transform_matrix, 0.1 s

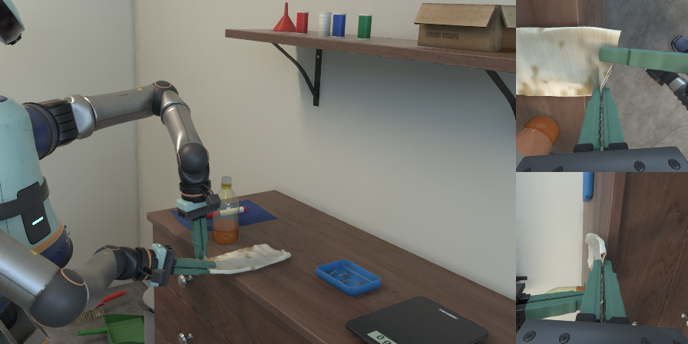R 412 219 18, 73 63 -25, -18 -16 -97, 2. L 380 267 29, 6 8 -99, -64 -76 -10, 3. Camera 727 -935 581, -17 95 -28, 98 19 3
right matrix: 0.653 -0.184 0.735 0.412 -0.757 -0.164 0.632 0.219 0.004 -0.969 -0.246 0.018; gripper: 0.002
left matrix: 0.763 -0.643 0.063 0.380 -0.646 -0.759 0.079 0.267 -0.003 -0.101 -0.995 0.029; gripper: 0.003

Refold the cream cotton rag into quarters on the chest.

right matrix: 0.666 -0.181 0.724 0.404 -0.746 -0.167 0.645 0.209 0.004 -0.969 -0.246 0.019; gripper: 0.000
left matrix: 0.763 -0.642 0.076 0.371 -0.646 -0.758 0.090 0.256 0.000 -0.118 -0.993 0.029; gripper: 0.000
